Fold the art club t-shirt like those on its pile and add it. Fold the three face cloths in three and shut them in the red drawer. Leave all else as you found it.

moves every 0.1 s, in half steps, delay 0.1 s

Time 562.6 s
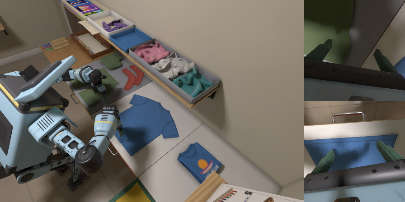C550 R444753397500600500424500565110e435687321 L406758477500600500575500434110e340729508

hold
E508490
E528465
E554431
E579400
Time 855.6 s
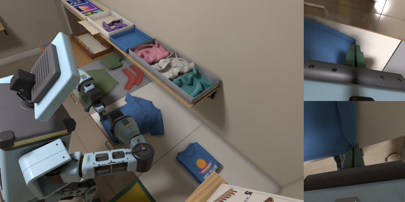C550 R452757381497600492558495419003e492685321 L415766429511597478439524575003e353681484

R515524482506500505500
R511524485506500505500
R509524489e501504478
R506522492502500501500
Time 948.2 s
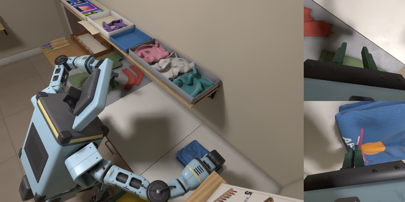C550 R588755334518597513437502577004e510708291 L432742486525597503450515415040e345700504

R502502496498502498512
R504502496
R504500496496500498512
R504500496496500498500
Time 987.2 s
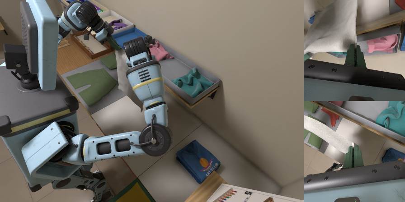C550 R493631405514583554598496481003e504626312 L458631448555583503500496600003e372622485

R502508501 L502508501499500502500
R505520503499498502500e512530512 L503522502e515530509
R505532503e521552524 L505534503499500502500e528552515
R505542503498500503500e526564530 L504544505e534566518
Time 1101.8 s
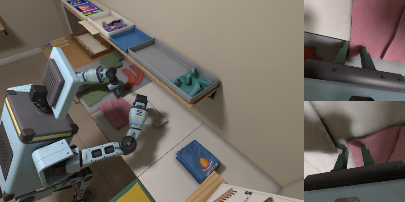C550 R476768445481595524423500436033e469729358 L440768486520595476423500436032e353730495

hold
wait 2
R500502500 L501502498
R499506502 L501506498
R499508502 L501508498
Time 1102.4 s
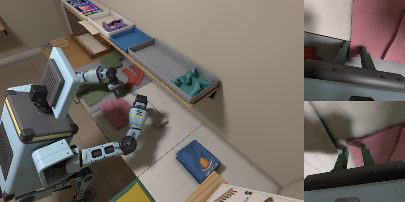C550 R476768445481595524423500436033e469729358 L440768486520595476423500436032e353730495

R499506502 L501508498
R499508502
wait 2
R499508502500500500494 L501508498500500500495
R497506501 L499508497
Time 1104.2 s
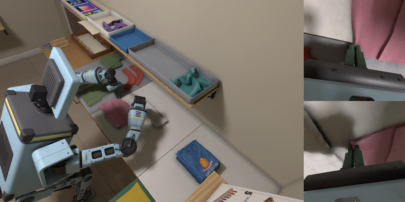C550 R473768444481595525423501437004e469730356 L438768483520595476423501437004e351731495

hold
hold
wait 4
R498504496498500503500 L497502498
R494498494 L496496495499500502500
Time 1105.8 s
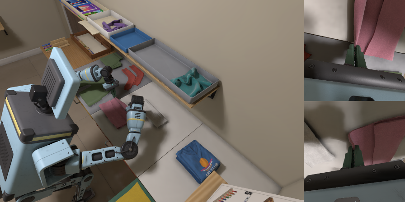C550 R467760438476594526423498437004e471729350 L432759478521594472423499437004e348730498

R477478480512500493500 L478480478503500488500
R477482480509498494500 L478484478505500489500
R480488480509498494500 L479490481505500489500
R480492480512500493500 L480494482506500487500
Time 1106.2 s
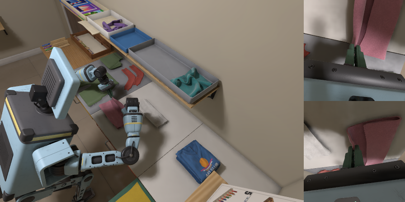C550 R462755433481593533423506437004e473730343 L427755474530592476423508437004e341731500

R477498480511500491500 L480498482508500488500
R480500480510500488500 L482500483509500487500
R482502481510500488500e503500466 L481504485509502487500
R480504482510498488500 L481504485509502487500
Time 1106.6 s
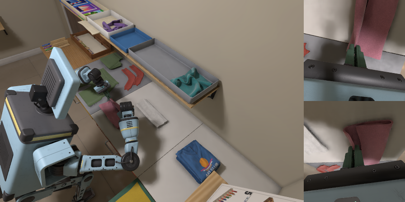C550 R458755429488591541424518438004e474731336 L423754470539590481424519438004e335733502

R480506482510498488500 L483504486510500488500
R480510480512500489500 L484508485510500488500e476502503
R480510480512500489500 L483510482508500488500e473504504
R482512481509500489500 L482512483508500488500
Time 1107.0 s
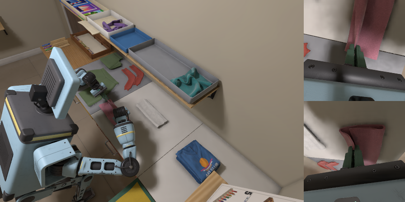C550 R453756425496588548426530439004e474733328 L420756466547588487426531440004e329734503

R480516482509500489500 L482516483510500488500
R480518482510500488500 L484518485510500488500
R484518485510500488500 L487518487509500489500
R486518488508500491500 L491518489507500490500
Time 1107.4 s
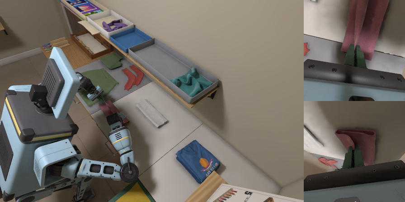C550 R449760421503584555429540442004e473735322 L416759463554584493429541442004e323736503

R491516492504500493500 L493516493506500492500
R493510493503500495500 L492512494503500495500
R495506497502500497500 L496506495502502497500
hold
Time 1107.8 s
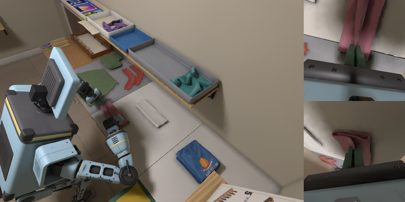C550 R447763419507581558431546444004e472738318 L414762461559581496431547444003e319739502

hold
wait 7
R501498498499500502514 L500500500499500502514
R501498498498500503505 L497498501498500503505
R501498498498498503510 L497496501497498505510
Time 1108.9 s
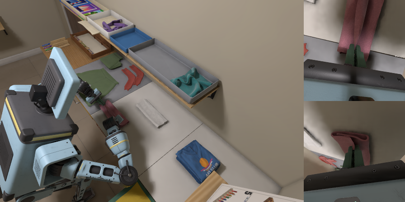C550 R447762419506582557431545443013e472738319 L414762461558581495431546444012e319739503

R499496497497498505500 L498496499497498505500
R498496496497500505513 L498496496496500507505
R493496496494500508500 L494496494493500507500
R488496492492500512519 L491496492491500511505
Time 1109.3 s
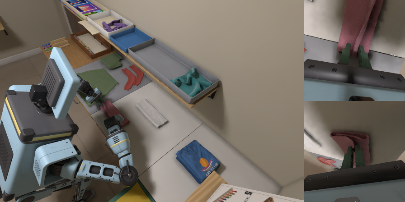C550 R447762418504583556430542442007e472737319 L414762461555583493430541442021e321738503

R487498491490500512500 L488498490490500512500
R484500487490500512510 L484500485490500512508
R483498486490500512500 L481500485490500512500
R483496486490500512500 L483496486490500512500
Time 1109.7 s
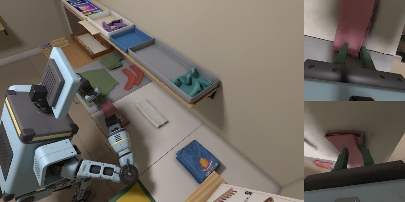C550 R444761416496587550427531440034e473736320 L411761458548587487427531440034e322737503

R487492491492500512500 L486494488491500511500
R491490492493500510500 L488490492493502507500
R495482489497498508500 L488482500495502504500
R500474488499498504500 L488472504494500501500
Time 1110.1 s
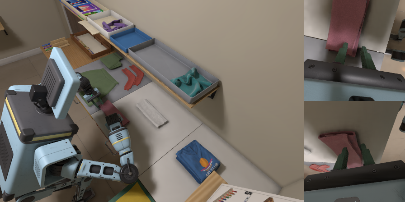C550 R441760414488589544424521438034e473735321 L408760456541589481424521438034e323736503

R503468488499500504500 L488468504494500501500
R502466489501498503500 L491466503497502501500
R506468492503490492500 L494468506507510497500
R509470494503482481500 L497468505519518493500
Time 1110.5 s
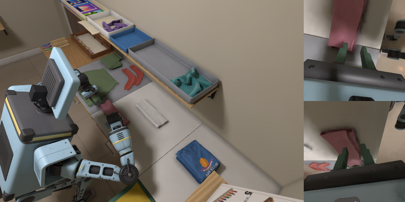C550 R441754411485589544425519437034e474732319 L405753456540589478424519438034e321734504

R508470496505478474500 L499468504525522490500
R507470497506478473500 L502468504525524490500
R507468497504476472500e507472504 L502468504525524490500
R507468500504476472500e507470504 L501470506527524489500
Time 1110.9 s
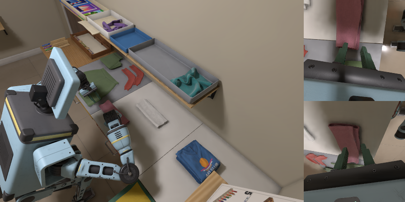C550 R443747410494589546439533428034e475728320 L405746458543589486417533455034e324729505

R509468501506478473500 L500470507527522489500
R508468503505478474500 L502468508525522490500
R508472503504480476500 L504472505522520493500
R507476504503484481500 L506476506519516493500
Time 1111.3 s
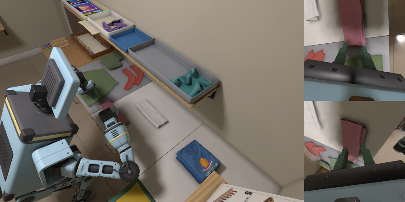C550 R445740410504587549461546420034e476722321 L405739459548588495414546477034e325724506

R505480503503488485500 L504482505513512494500
R503484502503490488500 L502486504511510495500e500486500
R502492501 Le497488501
L502498501503502499500
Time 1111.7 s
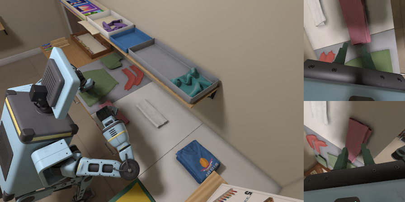C550 R446735411509585551475552418034e476720322 L406735460552586500415551491034e326721506

R502500501500500500500
L500500500
R500498500 L501496498498498499500
R504482501502508504500 L508482496496492499500
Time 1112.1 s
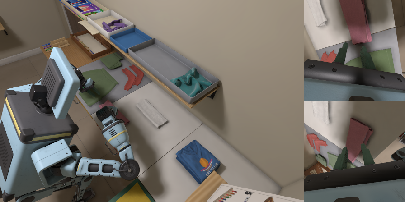C550 R446735411510585551476552418034e476720322 L406735460552585501415552493034e326721506

R510466499503516509500 L517468489491486499500
R514452500504522512500 L524454485487478498500
R519444500505524515500 L528446483483474496500
R521438502506526516500 L531440482483472496500
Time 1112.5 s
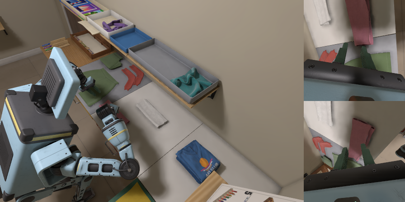C550 R448727411510584553463552423034e477715323 L410727458553585501417552478034e334716505

R520440499505528515500 L531440482483474496500
R517438499506528513500 L532440485483474496500
R517440499506526513500 L530440487485474497500
R514448500506524513500 L527446484487476498500
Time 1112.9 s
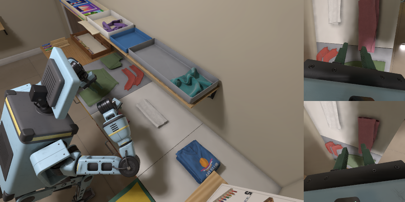C550 R452715411511584554444550434034e477711325 L416715454555584501424550458034e342711502

R513460499505518511500 L522458485489482498500e522462488
R508476498503510507500 L513476492492490497500e502470497
R503492499 Le498488499
L501500503500498500500
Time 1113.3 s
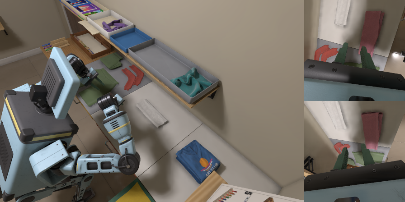C550 R455706411512583555432547443034e477707326 L421706452556583501431547444034e348703500

hold
hold
hold
R499496502 L501492498
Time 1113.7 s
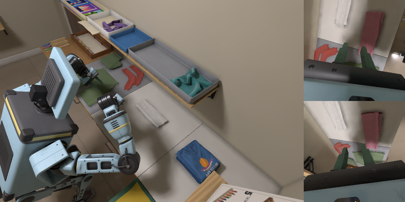C550 R455706411512583555432547444034e477707326 L421706452556583502432547444034e348702500

R499486502e498488506 L502482497e506490494
R497474501e496482507 L501472498e504484493
R498466499501500498500e494474506 L500464500e502476494
R500460500e495466504 L498458499e500466493
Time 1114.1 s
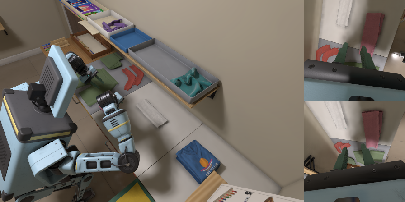C550 R454702411512583555432547444034e476704327 L421701452556583502432547444034e349700499

R500452500e494464508 L498452499e503464492
R500448500e493460510 L500450500501500498500e503460492
R500448500e494458506 L500450500e500458493
R500456500e494460501 L500454500e499458494
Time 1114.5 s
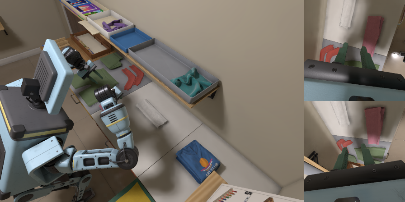C550 R454691411513583555432548444034e475696328 L421691451556583502432548444034e349692497

R500456500e494460501 L500456500e499458494
R500458500e494462501 L501458498e499462494
R500454500e494458501 L500454500e499458494
R500458500e496460499 L500458500e496460495
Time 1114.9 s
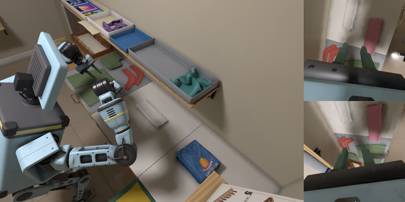C550 R454681411512583555433548444034e474688329 L421681451557582502432548444034e349683496

R500464500e496466499 L500466500e496466495
R500458500501500498500e496462499 L500458500e497460493
R500462500e494464498 L500462500e496464495
R498462499e494462498 L498462499e494462494
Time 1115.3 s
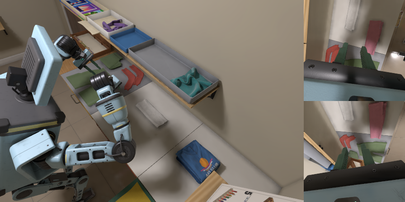C550 R454672411513582555433548444034e473679329 L421672451556582502432548444034e348675495

R498456499e492456497 L500456500e493456493
R498450499e492452497 L500450500e493452493
R500456500e491456496 L498456499501500498500e493458493
R500458500e490458493 L498458499e491458492
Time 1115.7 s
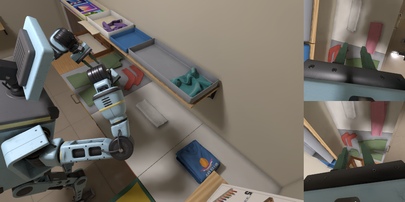C550 R454663411513582555433548444034e471670328 L421662451557582502432548444034e347665493

R500454500e488454492 L500454500e489452491
R498456499e487454491 L500456500e488452490
R500462500e487456491 L500460500e486456488
R500460500e485456490 L500458500e484456487
